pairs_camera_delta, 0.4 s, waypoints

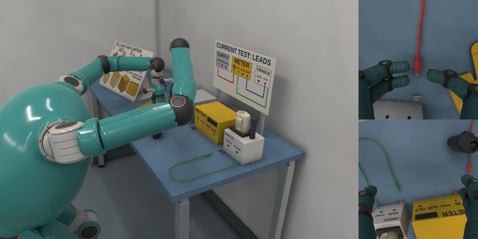R 0 -49 1203, 0 90 43, -33 -41 85, 126, tips 0 -75 146, 12 74 147, -12 74 147. L -106 -48 1535, -1 90 43, -47 -39 79, 23, tips 0 21 130, 12 -20 131, -12 -20 131. Base. Camera 668, 1 -90 -43

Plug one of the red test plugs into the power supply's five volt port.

R: position x=+0 y=+0 z=+0 | L: position x=+0 y=+44 z=+17 rotation rx=+0.0 ry=+0.7 rz=+0.3 grip=-1 thumb thumb_x=+0 thumb_y=+1 thumb_z=+0 index index_x=+0 index_y=+0 index_z=+0 middle middle_x=+0 middle_y=+0 middle_z=+0
